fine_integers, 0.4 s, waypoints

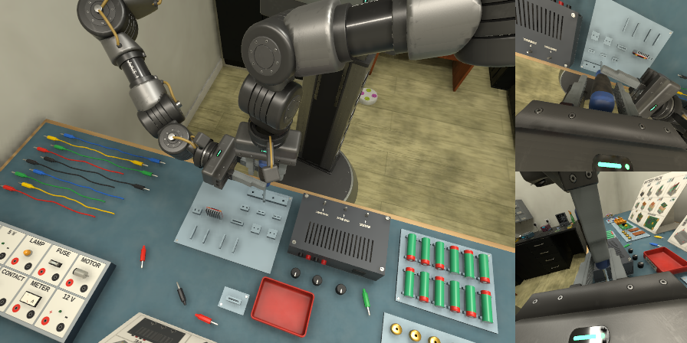R 495 42 170, -11 99 -9, 99 11 0, 27. L 493 47 199, 0 -3 -100, 32 -95 3, 50. Base. Camera 777 200 719, -45 -28 -85, -50 86 -2
49528,4229,17046,-11893,-13323,-10837,2664,49326,4654,19871,30736,4968,-140,5016,0,0,0

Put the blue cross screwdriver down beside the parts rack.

49538,4236,17090,-11891,-13318,-10839,0,49420,4913,27233,30735,4970,-137,5016,1,0,-3
